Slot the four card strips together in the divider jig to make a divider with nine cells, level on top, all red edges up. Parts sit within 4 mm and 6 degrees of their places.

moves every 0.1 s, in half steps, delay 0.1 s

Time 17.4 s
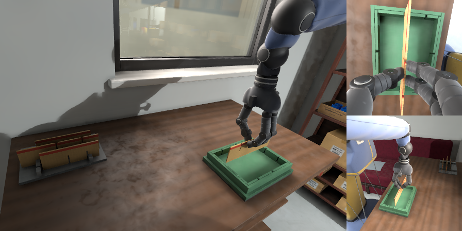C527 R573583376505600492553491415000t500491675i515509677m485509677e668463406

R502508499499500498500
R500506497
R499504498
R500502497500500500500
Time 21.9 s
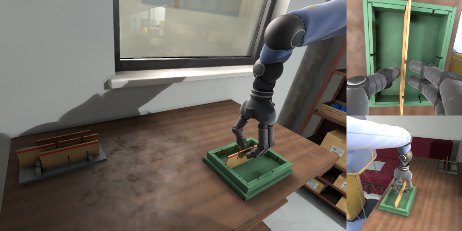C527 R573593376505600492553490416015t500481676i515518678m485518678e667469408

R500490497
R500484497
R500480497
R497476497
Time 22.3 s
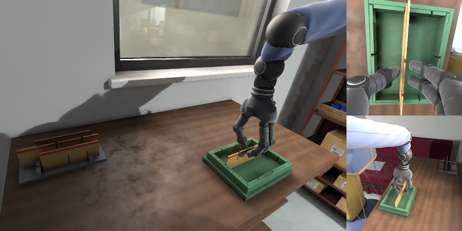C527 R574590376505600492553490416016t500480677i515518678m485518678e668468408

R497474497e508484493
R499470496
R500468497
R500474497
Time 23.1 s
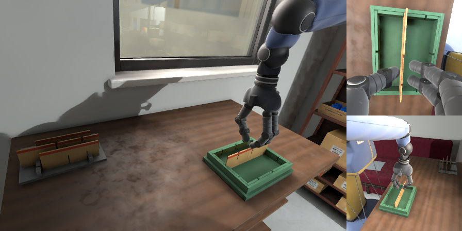C527 R573583376505600492553490416016t500480677i515518678m485518678e669463406

R500496497500504500500
R500494497500506500500
R497490497502510499500
R496486495503516500500
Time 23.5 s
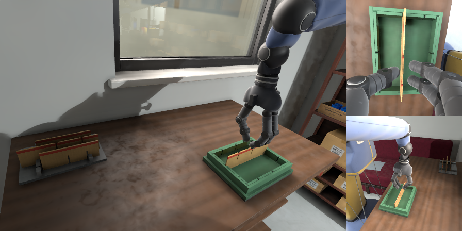C527 R573582376505600491550490414016t500480677i515518678m485518678e670463406

R493484495501518502500
R492482497500518500500
R487480498500520500500
R482480497500522500500e497490497
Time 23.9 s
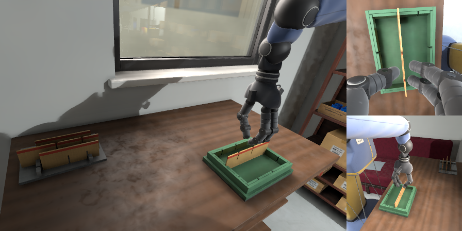C527 R571578376503600492536491407016t500480677i515518678m485518678e670462405

R475480495500524500500
R471480494503524500500
R468482494503524500500
R465482496500526500500
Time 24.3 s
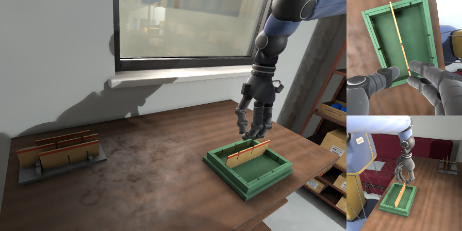C527 R566575376502600492520492402016t500480677i515518678m485518678e667459405

R459482496500528500500
R456482496501528502500
R452484494501530502500e469492501
R449486494501530502500
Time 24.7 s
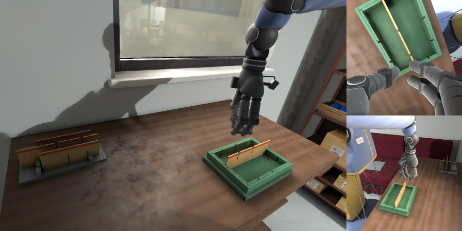C527 R557572376500600492499492400016t500480677i515518678m485518678e660457406

R448484495500530500500
R445484495500532500500
R442486495503534500500
R439488494503534500500e449492502
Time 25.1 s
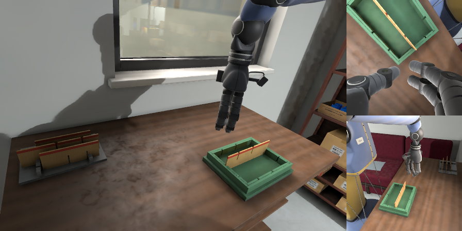C527 R544569375499600493472493404016t500480677i515518678m485518678e647455406

R435490493501534502500
R435490493501534502500
R434490494501534502500
R431490494500536500500e439498497
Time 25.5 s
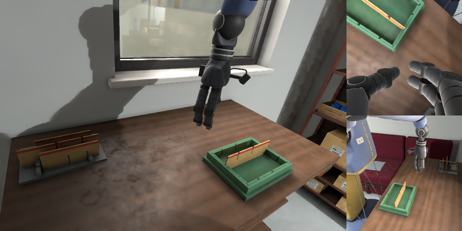C527 R529567374497600495448494415016t500480677i515518678m485518678e633453406

R428492494502536499500
R427492492503536500500
R427492492501538502500
R430492492501538502500e438504493
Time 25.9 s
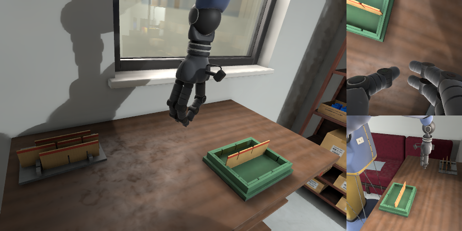C527 R513566374497600496426495433016t500480677i515518678m485518678e618453405

R427496492503536500500
R427498492503536500500e430488481
R425500493500538500500e433476471
R425498493501536502500
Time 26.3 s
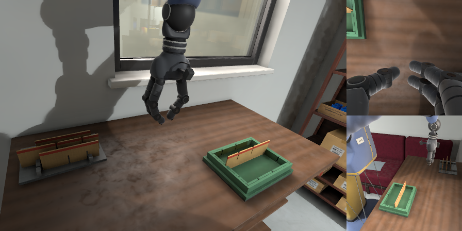C527 R499565373497600498412496453016t500480677i515518678m485518678e606451402

R428498494503536500500
R428498494501538502500e434514486
R428502494500536500500
R430504492502536499500
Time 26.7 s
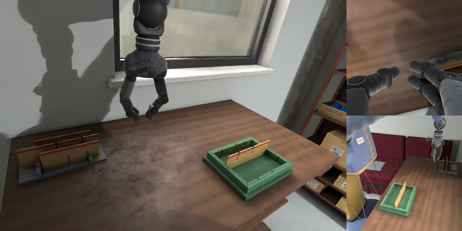C527 R481566372497600499401497484016t500480677i515518678m485518678e587451396

R431506491503536500500
R431506491501534502500e437502470
R432506493501534502500e437488462
R435504493503534500500t500503500i500497500m500497501
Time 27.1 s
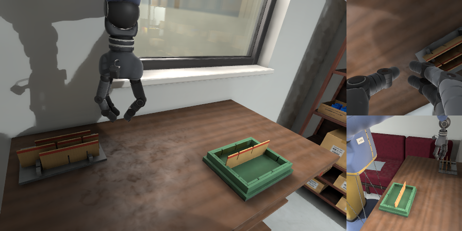C527 R466568371498600500401498511016t500480677i515518678m485518678e572452389

R438508493500532500500t500503499i500497499m500499500
R439512494500532500500t500503500i500497500m500498500e443528478
R441514496501532502500t500502499i500498499
R444514493501530502500t500505499i500496499m500497499
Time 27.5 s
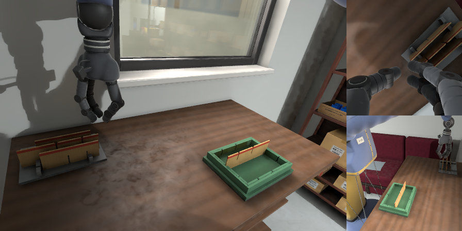C527 R454570371499600500405499532011t500483676i515515678m485516678e562455385

R448514492500530500500t500501500i500499500m500499500
R449514494502530499500t500503499i500497499m500497499
R452516494503528500500t500498501i500502501m500500501
R455516494501526502500
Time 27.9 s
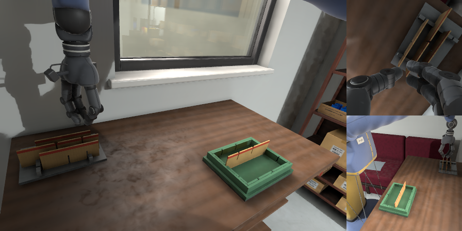C527 R443574370500600500415500553006t500486676i515513677m485514677e551462380

R461516494500526500500e459528477
R466518495500524500500
R468518494501522502500
R472520495501522502500
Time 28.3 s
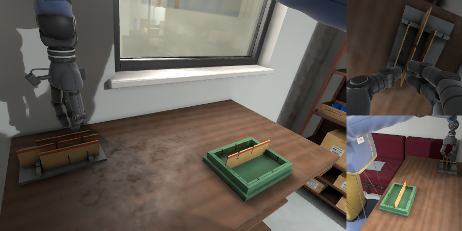C527 R433579369500600500428500570009t500484676i515515678m485515678e541469375

R478518496500522500500
R483516496500520500500
R486516496500518500500
R490514498501516502500
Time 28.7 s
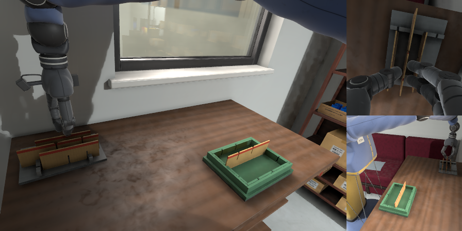C527 R429583369500600500440501580009t500484676i515515678m485515678e536474373

R493512498501512502500
R495508497500510500500
R497506497
hold
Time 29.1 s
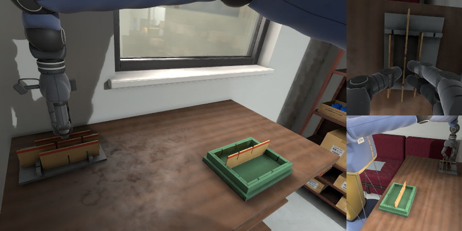C527 R428585369500600500446501584009t500484676i515515678m485515678e535477373

R500500497
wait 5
R502498499
hold
R502498499
hold
hold
R500502497
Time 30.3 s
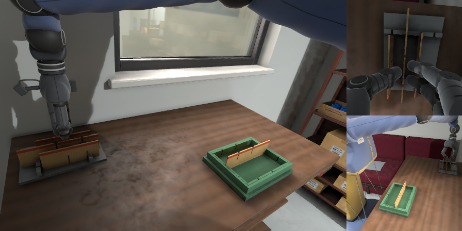C527 R428586369500600500446500584009t500484676i515515678m485515678e535477373

R500506497
R500510497
R502514499e493508495
R503516497
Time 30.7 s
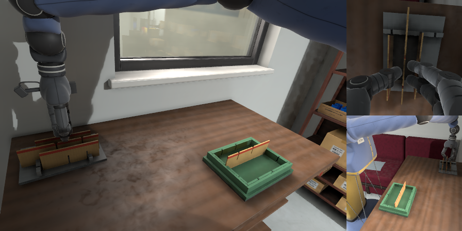C527 R428588369500600500446500584009t500484676i515515678m485515678e535478373

R502514496i500499500m500499500
R500512497t500503499i500497499m500497499
R499512498t500502500i500498500m500498500
R500510497t500503499i500498499m500498499
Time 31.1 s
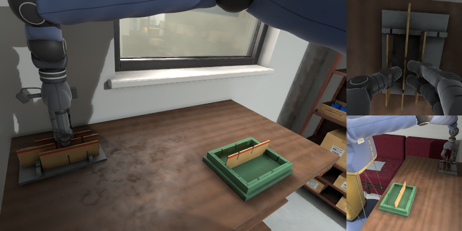C527 R428592369500600500446500584006t500485676i515514678m485513678e534480373

R500508497t500505499i500496499m500496499
R502504499t500500501i500499500m500500501
R502504499t500499501i500500501m500501501
R502504499i500501501
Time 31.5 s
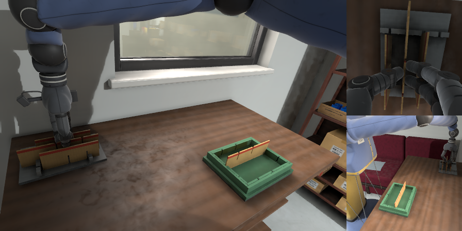C527 R428593369500600500446500584002t500487676i515512678m485512678e534481373

R500504497t500499500
Ri500501500m500501500
R500506497
hold
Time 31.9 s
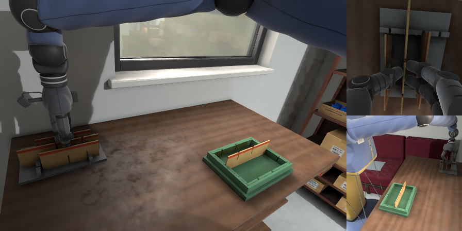C527 R428594369500600500446500584004t500486677i515512678m485512678e534482373

Rt500504500i500496500m500496500
Rt500505500m500495500
Rt500505500i500496500
Rt500502499i500500499m500499500
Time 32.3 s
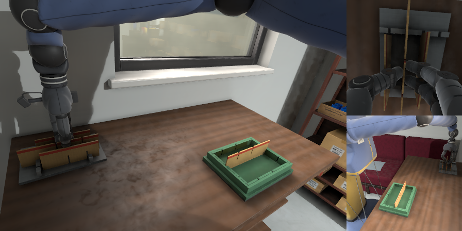C527 R428594369500600500446499584000t500488677i515510678m485510678e534482373

Rt500504497i500498498m500497498
Rt500507496i500495497m500495497
Rt500508496
R502504496
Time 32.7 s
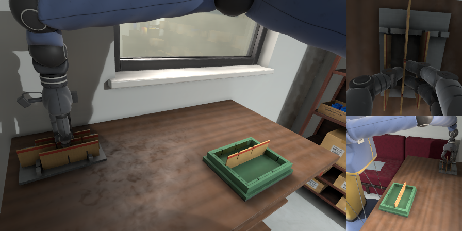C527 R428594369500600500446499584000t500488676i515510677m485510678e534482373

hold
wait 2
R500502497
R502498499
R502490499
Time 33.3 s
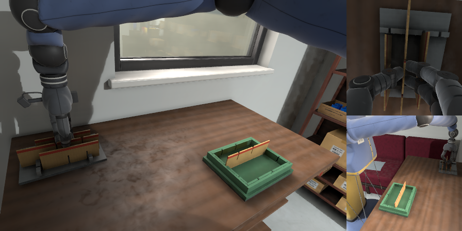C527 R428594369500600500446500584000t500489676i515510677m485510678e534482373

R502482496
R502472496
R502468499
R502464499
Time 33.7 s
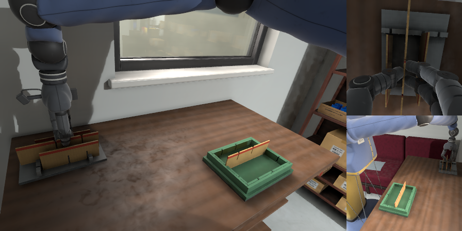C527 R428590369500600500446500584000t500489676i515510677m485510678e535479373

R500462497
R499462498
R499464498e495478486
R502464499e496466480
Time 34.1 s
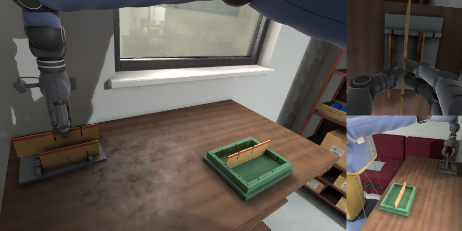C527 R428583369500600500446500584000t500489676i515510677m485510678e536476372

R500462497e497462479
R502464496
R502468496
R500482497
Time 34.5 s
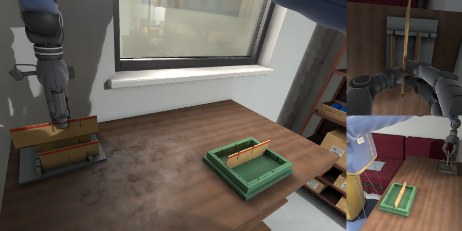C527 R428576369500600500446500584000t500489676i515510677m485510678e536468369

hold
hold
hold
R503496497500490500500
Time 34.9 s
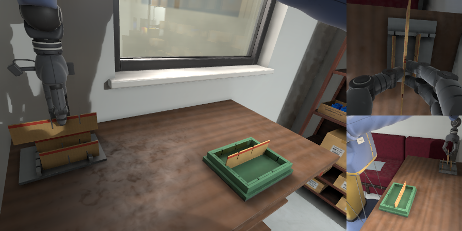C527 R428574369500600500446500584000t500489676i515510677m485510678e536467369

R503494497500480500500
R506492498500478500500e499488493
R510490496500476500500
R514488498501476502500
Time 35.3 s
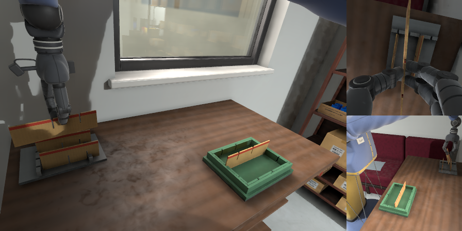C527 R429572369500600500433501574000t500489676i515510677m485510678e537463368

R518488500501474502500
R523486499500474500500
R524486497500474500500
R529486496500472500500
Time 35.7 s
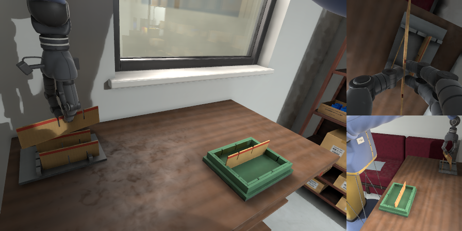C527 R433570369500600500420499559000t500489676i515510677m485510678e542459371

R533484498500470500500
R537484497500470500500e526474509
R541486496499470498500
R546484497499468498500
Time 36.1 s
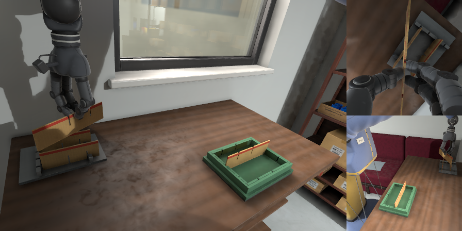C527 R441567369500600500408499539000t500489676i515510677m485510678e549453374

R548486498500466500500
R551488498500466500500
R554488495500466500500
R556486494499466498500
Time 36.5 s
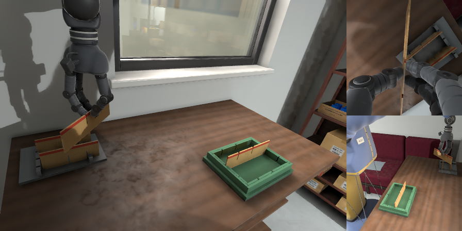C527 R451565369499600501402499518000t500489676i515510677m485510678e557448377

R560484493499466498500e545470512
R563486493500464500500
R564488495500464500500
R567490495499464498500
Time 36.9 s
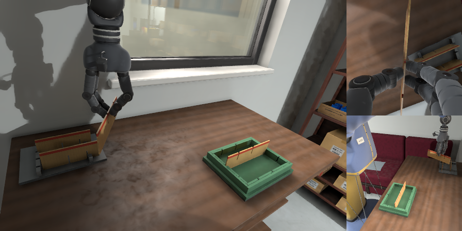C527 R464563368498600501400498490000t500489676i515510677m485510678e569441381

R567490495499464498500
R567490495502464499500e553472509
R570492495502462499500
R573490492499462498500
